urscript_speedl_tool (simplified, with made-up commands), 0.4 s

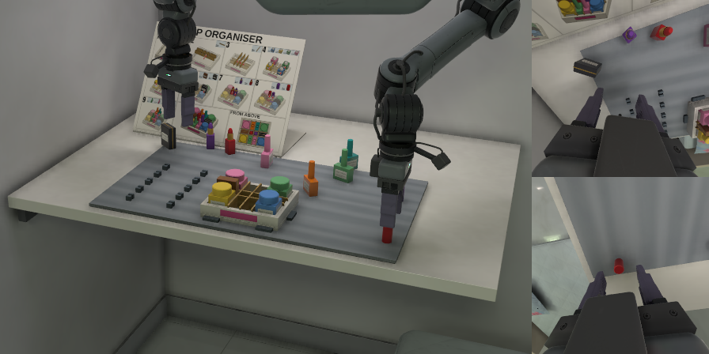R 264 698 1431, 0 100 0, 32 0 95, 56. L -189 653 1833, 0 100 -1, 68 0 -73, 60. Base. Camera 767, 1 40 92, 100 -3 0

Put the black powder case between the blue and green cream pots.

right: speedl(in_tool([0.000, 0.000, 0.000, 0.00, 0.00, 0.00]), a=5)
right: rq_move(103)
left: speedl(in_tool([0.046, -0.152, 0.018, 0.00, 0.00, 0.28]), a=5)
left: rq_move(92)
set_base([0.000, 0.000, 0.000])
